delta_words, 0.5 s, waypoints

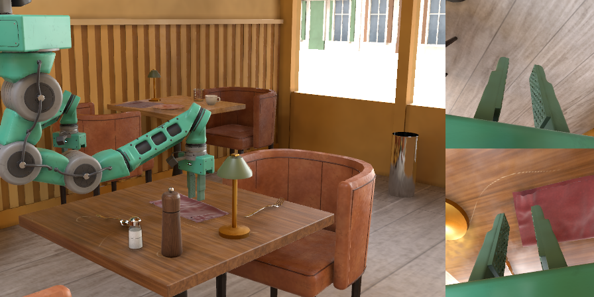R -77 530 1664, 0 100 0, -70 0 71, 30. L -544 539 2022, 0 100 0, -93 0 38, 28. Base. Camera 1351, 0 22 98, 100 0 0

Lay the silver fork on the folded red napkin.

R right 125 up 17 away 55 ccw 1 L right 1 tipaway 0 B500500500
